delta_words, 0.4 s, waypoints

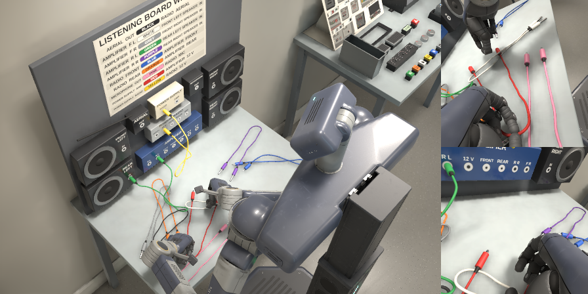R -15 1529 960, -34 94 2, 6 0 100, 12, tips 18 28 107, 17 67 108, 6 43 74, -10 40 66, -21 39 60. L -80 1553 742, 17 98 -6, -32 -1 -95, 0, tips 18 -38 106, 20 -50 108, 6 -45 63, -10 -43 55, -22 -42 50. Base. Camera 1571, 2 79 62, 100 -2 0

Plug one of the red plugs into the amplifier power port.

R left 5 down 6 near 9 tipaway 0 open 1t500500499i500501500m500500500r500500500l499500500 L right 1 up 1 open 1t501491495i500508495m500500499r500500500l501501501 B500500500
